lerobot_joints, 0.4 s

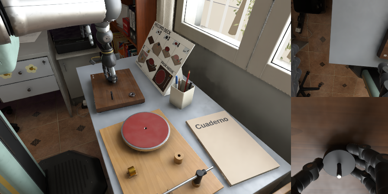R joints 88 -14 -113 74 -67 2 90, 455 141 65, 3 1 -100, 0 100 1, 49, tips 0 -35 144, 23 20 146, 0 32 146, -23 25 146. L joints -29 123 7 119 -54 13 -136, 417 432 194, 0 0 -100, 0 -100 0, 126, tips 0 76 145, 23 -74 147, 0 -74 147, -23 -74 147. Torso joints 728. Base. Camera 260 -687 592, 34 70 -63, 90 -44 0
{"right_j1.pos": 88.0, "right_j2.pos": -14.1, "right_j3.pos": -112.9, "right_j4.pos": 74.1, "right_j5.pos": -67.1, "right_j6.pos": 2.4, "right_j7.pos": 89.5, "right_grip.pos": 39, "right_thumb_x.pos": 0.0, "right_thumb_y.pos": -34.6, "right_thumb_z.pos": 144.3, "right_index_x.pos": 23.0, "right_index_y.pos": 20.2, "right_index_z.pos": 146.4, "right_middle_x.pos": 0.0, "right_middle_y.pos": 31.9, "right_middle_z.pos": 146.2, "right_ring_x.pos": -23.0, "right_ring_y.pos": 24.6, "right_ring_z.pos": 146.3, "left_j1.pos": -29.1, "left_j2.pos": 123.2, "left_j3.pos": 7.2, "left_j4.pos": 118.6, "left_j5.pos": -54.0, "left_j6.pos": 13.4, "left_j7.pos": -136.2, "left_grip.pos": 100, "left_thumb_x.pos": 0.0, "left_thumb_y.pos": 75.7, "left_thumb_z.pos": 144.9, "left_index_x.pos": 23.0, "left_index_y.pos": -74.1, "left_index_z.pos": 146.5, "left_middle_x.pos": 0.0, "left_middle_y.pos": -74.1, "left_middle_z.pos": 146.5, "left_ring_x.pos": -23.0, "left_ring_y.pos": -74.1, "left_ring_z.pos": 146.5, "t1.pos": 728.4, "forward.pos": 0.0, "left.pos": 0.0, "turn_left.pos": 0.0}

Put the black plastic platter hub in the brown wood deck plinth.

{"right_j1.pos": 87.8, "right_j2.pos": -13.9, "right_j3.pos": -113.0, "right_j4.pos": 74.2, "right_j5.pos": -67.0, "right_j6.pos": 2.2, "right_j7.pos": 89.5, "right_grip.pos": 40, "right_thumb_x.pos": 0.0, "right_thumb_y.pos": -35.6, "right_thumb_z.pos": 144.3, "right_index_x.pos": 23.0, "right_index_y.pos": 21.3, "right_index_z.pos": 146.4, "right_middle_x.pos": 0.0, "right_middle_y.pos": 32.9, "right_middle_z.pos": 146.2, "right_ring_x.pos": -23.0, "right_ring_y.pos": 25.7, "right_ring_z.pos": 146.3, "left_j1.pos": -29.0, "left_j2.pos": 123.2, "left_j3.pos": 7.2, "left_j4.pos": 118.6, "left_j5.pos": -54.0, "left_j6.pos": 13.5, "left_j7.pos": -136.2, "left_grip.pos": 100, "left_thumb_x.pos": 0.0, "left_thumb_y.pos": 75.7, "left_thumb_z.pos": 144.9, "left_index_x.pos": 23.0, "left_index_y.pos": -74.1, "left_index_z.pos": 146.5, "left_middle_x.pos": 0.0, "left_middle_y.pos": -74.1, "left_middle_z.pos": 146.5, "left_ring_x.pos": -23.0, "left_ring_y.pos": -74.1, "left_ring_z.pos": 146.5, "t1.pos": 727.8, "forward.pos": 0.0, "left.pos": 0.0, "turn_left.pos": 0.0}
